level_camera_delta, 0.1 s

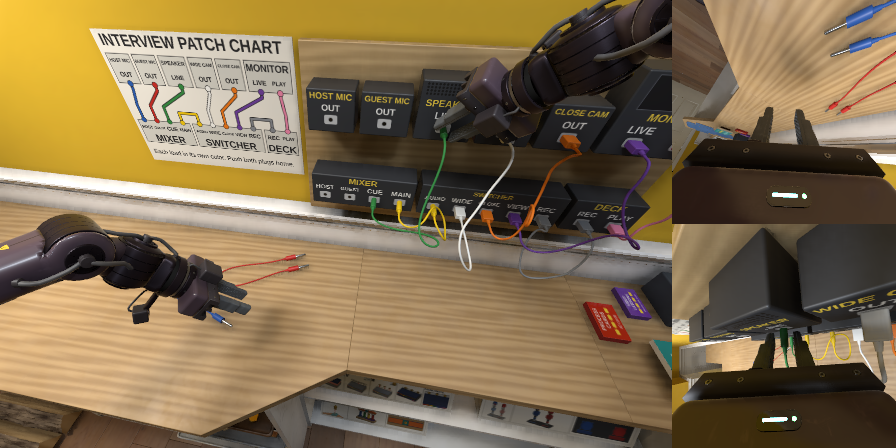R 195 230 471, -39 70 60, 81 57 -14, 26. L -190 517 309, 60 79 14, -41 14 90, 31. Base. Head -2 44. Camera 655, 0 70 72, 100 0 0

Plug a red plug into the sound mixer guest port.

R504494492500499500500 L505503513501501501500 B500500500
